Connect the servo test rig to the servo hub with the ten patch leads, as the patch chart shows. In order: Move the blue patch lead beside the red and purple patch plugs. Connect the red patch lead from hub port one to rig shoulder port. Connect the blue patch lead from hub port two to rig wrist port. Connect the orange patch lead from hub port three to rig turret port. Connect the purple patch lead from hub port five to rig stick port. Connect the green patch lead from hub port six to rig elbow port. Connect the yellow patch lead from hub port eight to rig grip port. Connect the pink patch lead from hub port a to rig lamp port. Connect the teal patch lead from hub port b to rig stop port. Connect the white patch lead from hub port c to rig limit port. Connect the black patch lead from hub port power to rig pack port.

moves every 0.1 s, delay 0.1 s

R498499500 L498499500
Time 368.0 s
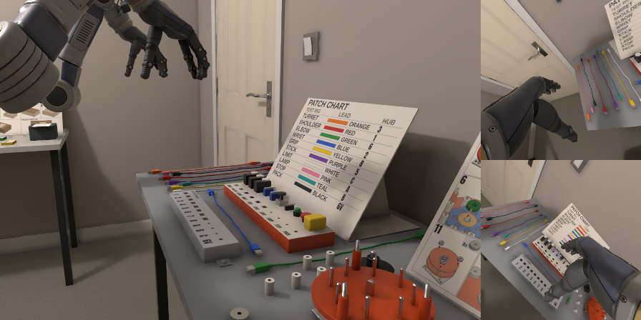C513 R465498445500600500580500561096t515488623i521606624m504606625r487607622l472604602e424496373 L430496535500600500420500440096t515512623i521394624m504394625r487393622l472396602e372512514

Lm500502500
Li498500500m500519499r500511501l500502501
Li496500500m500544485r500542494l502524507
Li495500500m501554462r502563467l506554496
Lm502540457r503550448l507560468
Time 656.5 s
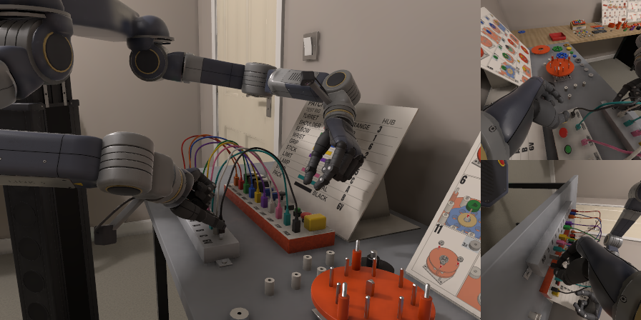C513 R490562402573563527465500594000t515537624i516559625m507545563r490543556l478541551e391521344 L535547413447582480465500594010t515471624i516435625m506457574r490460566l478461559e514501514

R499504500
R499505501
Rt503509497i502490497
R500502500t503511497i502488496
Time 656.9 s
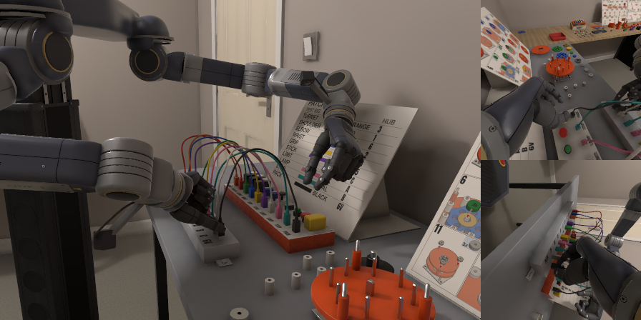C513 R490564401573563527465500594000t514537624i516559625m507545563r490543556l478541551e391522345 L535547413447582480465500594010t515471624i516435625m506457574r490460566l478461559e514501514

Rt504513496i502486495
Rt504515495i503484494
Rt504517494i503482493
Rt504519493i503481492
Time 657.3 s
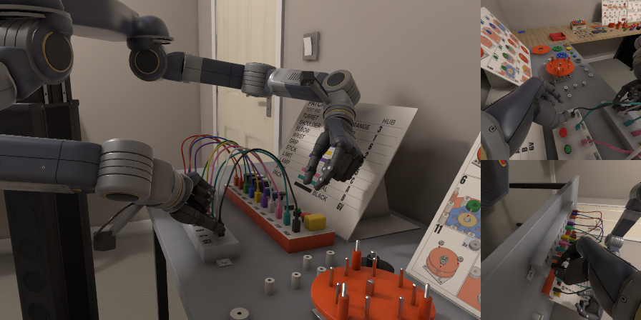C513 R490564401573563527465500594000t515537624i516559625m507545563r490543556l478541551e391522345 L535547413447582480465500594010t515471624i516435625m506457574r490460566l478461559e514501514

Rt505521492i504479491
R501502499t504522491i504478490
R502504498t505523491i504477490
R502506497t504522491i501476489r499501499
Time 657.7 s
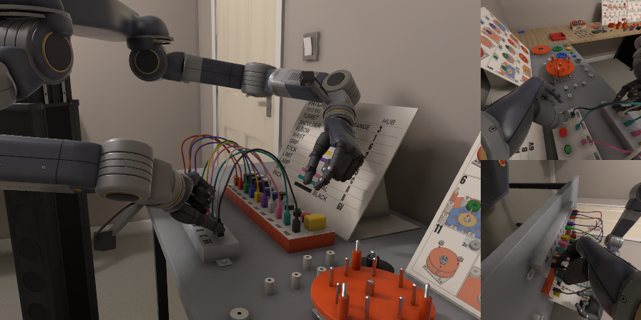C513 R490564401573563528465500594000t515538624i519559625m507545563r490543556l478541551e391522345 L535547414447582480465500594010t515471624i516435625m506457574r490460566l478461559e514501514

R502508497
R502507498t505522491i504477490
hold
hold
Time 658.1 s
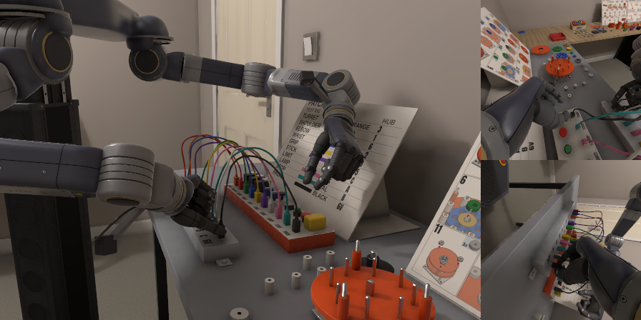C513 R490565401573562528465499594000t514538624i516559625m507545563r490543556l478542551e391523345 L535547414447582480465500594010t515471624i516435625m506457574r490460566l478461559e514501514

hold
hold
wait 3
R501506498
R500507498
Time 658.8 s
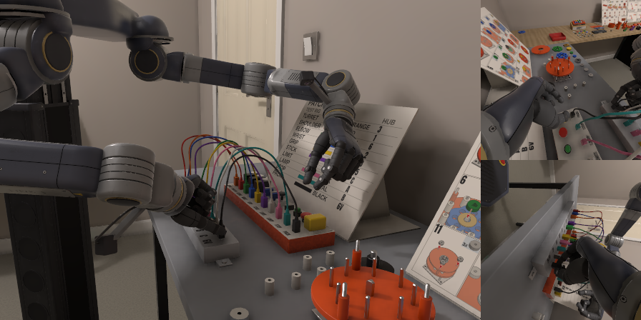C513 R490565401573562528465499594000t515538624i516559625m507545563r490543556l478542551e391523345 L535547414447582480465500594010t515471624i516435625m506457574r490460566l478461559e514501514

R500509498t507522491
R501509498e503500499
R501511497 L499499501e501495500
R502513497t503523490 Le501497499
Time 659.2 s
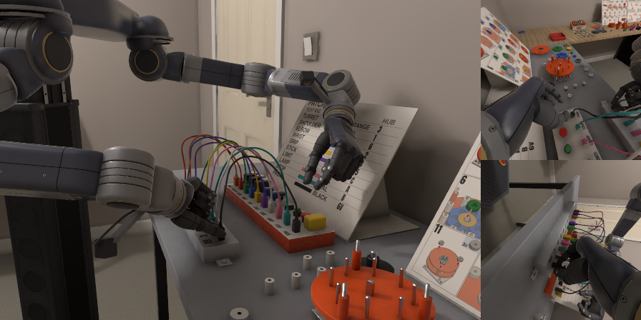C513 R490566401573562528465499594000t515538624i516559625m507545563r490543556l478542551e391523345 L535547414447582480465500594010t515471624i516435625m506457574r490460566l478461559e514501514

hold
R502509497
hold
hold
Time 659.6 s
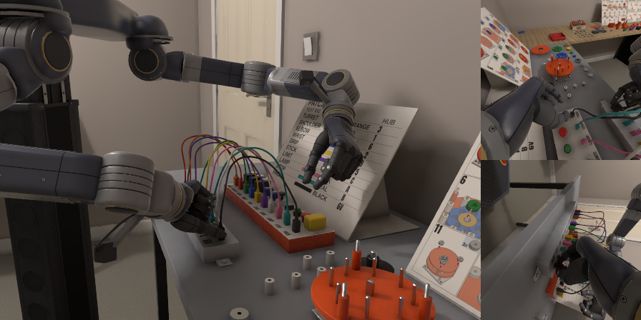C513 R490567400573562528465499594000t511540623i516560625m507545563r490543556l478542551e391523345 L535547414447582480465500594010t515471624i516435625m506457574r490460566l478461559e514501514

R501504500t505516494i503481493
R499501502t502506498i501493498
R497500502t500499500i500501500
R495499502t500499500i500502500
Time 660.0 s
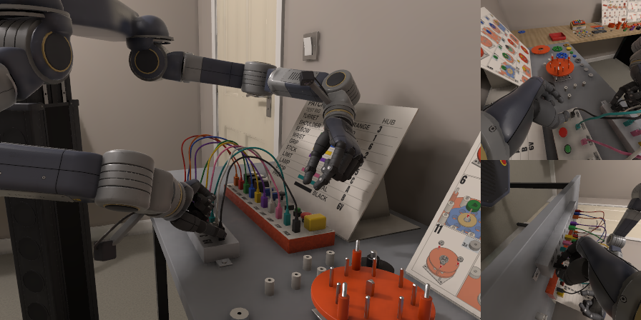C513 R490567401573562527465500594000t511538623i516560625m507545563r490543556l478542551e391523345 L535547414446582480465500594010t515471624i516435625m506457574r490460566l478461559e514501514

R494498502t500499500i500503500
R493497502
Ri500499500
R497499501t501502499
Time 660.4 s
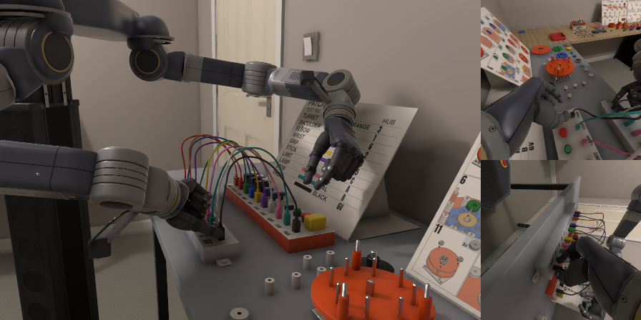C513 R488566401573563527465500594004t510535624i516563625m507545563r490543556l478542551e389522346 L535547414447582480465500594010t515471624i516435625m506457574r490460566l478461559e514501514

hold
hold
R499497501499500501500t500501499 L498496502500500499500
R497493500499500503500 L495492504501500498500
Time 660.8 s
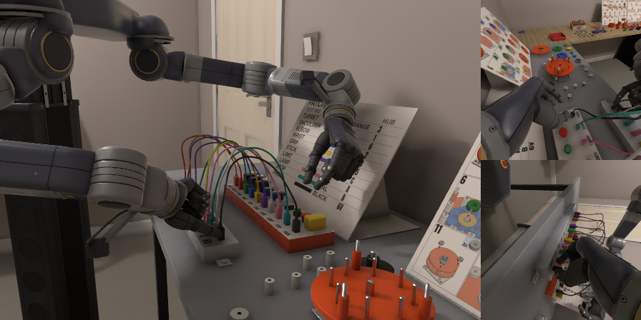C513 R487566401573563527465500594002t511536623i516561625m507545563r490543556l478542551e388522346 L535547414447582480465500594010t515471624i516435625m506457574r490460566l478461559e514501514

R494488500498500507500 L492485506502500496500
R492486500497500509500t501497501i499501500m500500503r500498503l500500502 L490481507502500495500
R494490501t502496502m500499504r500499503l500499503 L492487505501500496500e499498509
R498496501499500501500t503496502m499499508r500498506l501498506 L496495502e498516501
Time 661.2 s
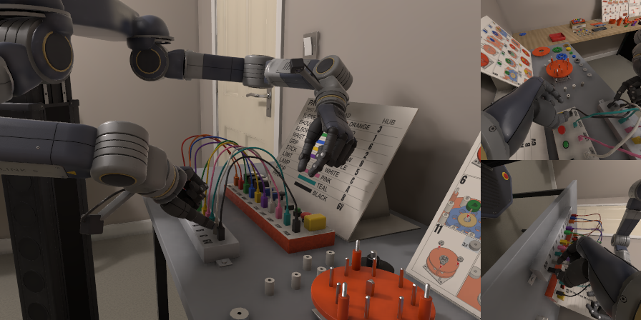C513 R485562400566571525465500594003t512535623i516562625m507544564r490542557l478541552e390516342 L532540416452586482465500594010t515471624i516435625m506457574r490460566l478461559e514496519

Rt503497501r500499504 L499499501e497526496
Rl500500503 Le496526495
Rm500500502r500500502l500500502 Le496525492
Rm500500502r500500502 Le495524491
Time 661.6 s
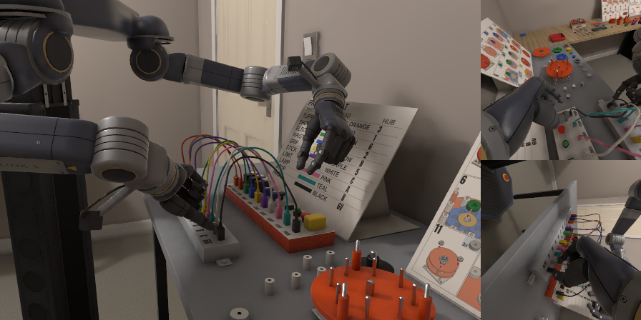C513 R485561400566571525465500594006t515532624i516563626m506543571r490541562l478540557e390515342 L532540416452586482465500594010t515471624i516435625m506457574r490460566l478461559e513504519

R498498501500500501500t500497500i499503500m500500502r500500502 L498498502t500505500i500495500e494523492
R494490501498500506500t500488500i499511500m500500502r500500502l501500501e507482491 L493488505501500497500t500510500i500490500e497508500
R489478500496500511500e512466486 L487476509503500493500
R488470499495500513500i500508500 L485469511503500491500i499495500
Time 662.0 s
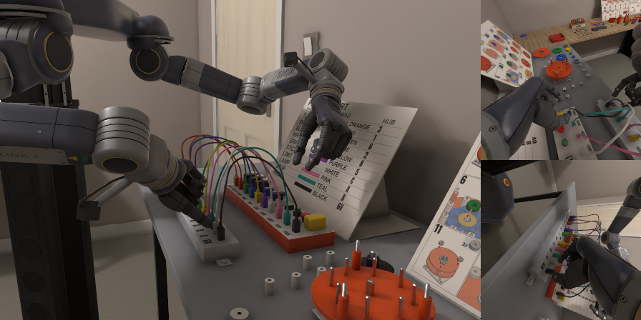C513 R483558400561575523465500594016t515525625i515569626m506543574r490541565l479539559e391512340 L530536417455588483465500594020t515478624i516428625m506456574r490460566l478461559e511513517

R489467499495500512500r500499501 L483468512503500491500
R491464497496500510500e511466493 L483468511503500491500
R493461494497500509500e508467495 L484469511504501491500
R494460492497500509500e509468497 L483469511504501492500e502486503
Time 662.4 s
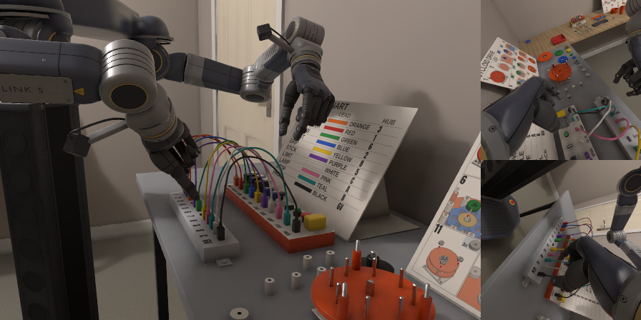C513 R478543398547586517465500594024t515520624i515574626m506543574r490540566l479539559e396495336 L524523422468594488465500594025t515481624i515426625m506456574r490460566l478461559e512504523

R494460492497500509500e510469499 L484470511503500492500e502475506
R495463493497500508500e508473500 L485473510503500492500
R495468495498500506500e505478501 L487476509503500493500
R496478496498500505500e505484501 L490483507501500496500
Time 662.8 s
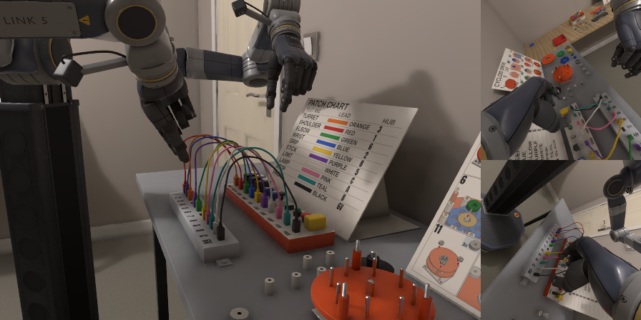C513 R475527395536592513465500594024t515520624i515574626m506543574r490540566l479539559e399482335 L518511426480598493465500594025t515481624i515426625m506456574r490460566l478461559e513493526

R498486497e504489501 L494489504501501498500
R500493499500500501500 L497494502501501499500
L498498501500500499500
R499500501
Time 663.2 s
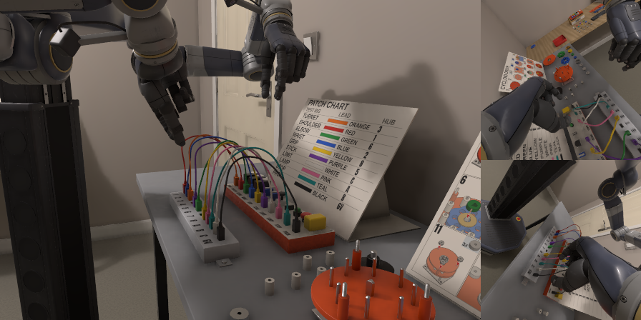C513 R475522393532594512465500594024t515520624i515574626m506543574r490540566l479539559e400477336 L516506428484599494465500594025t515481624i515426625m506456574r490460566l478461559e513489526

hold
hold
hold
hold
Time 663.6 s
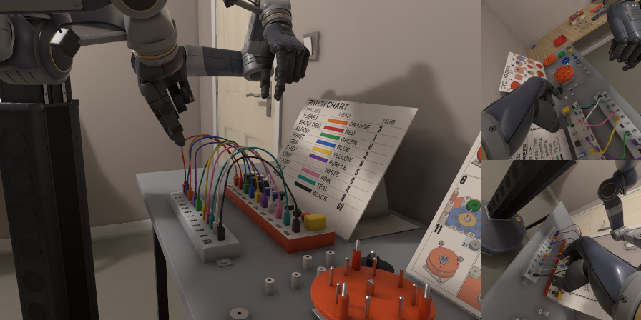C513 R474522393532594512465500594024t515520624i515574626m506543574r490540566l479539559e400477336 L516507428484599494465500594025t515481624i515426625m506456574r490460566l478461559e513489527

hold
R499499501
hold
hold
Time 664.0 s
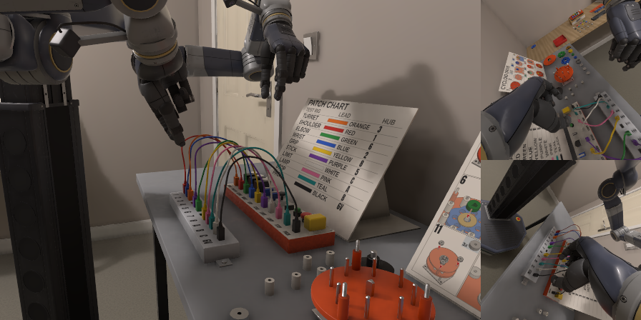C513 R474522393533594512465500594024t515520624i515574626m506543574r490540566l479539559e400477336 L516507428484599494465500594025t515481624i515426625m506456574r490460566l478461559e513489527

done
